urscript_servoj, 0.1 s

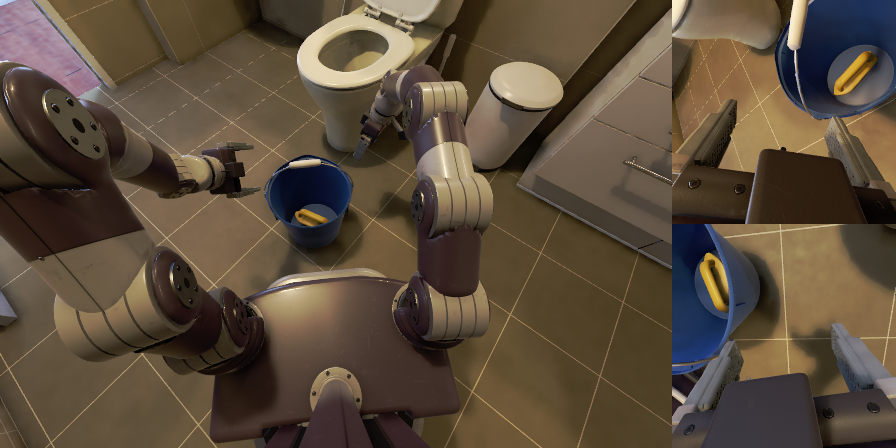R joints 3 52 14 58 16 54 -64, 600 -164 329, 5 23 -97, 78 -61 -10, 94. L joints 15 5 19 130 -77 -33 -28, 447 170 444, 60 -39 -70, -76 -2 -65, 94. Torso joints 117. Camera 4 -6 972, 45 -4 -89, -10 -100 0
servoj([0.0483, 0.9035, 0.2521, 1.0125, 0.2874, 0.9467, -1.1110]) # right
rq_move(0) # right
servoj([0.2628, 0.0897, 0.3314, 2.2653, -1.3425, -0.5795, -0.4834]) # left
rq_move(0) # left
set_torso([0.117])

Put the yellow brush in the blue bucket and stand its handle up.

servoj([0.1006, 0.9056, 0.2476, 1.0056, 0.2739, 0.9677, -1.1514]) # right
servoj([0.2622, 0.0895, 0.3313, 2.2654, -1.3420, -0.5786, -0.4832]) # left
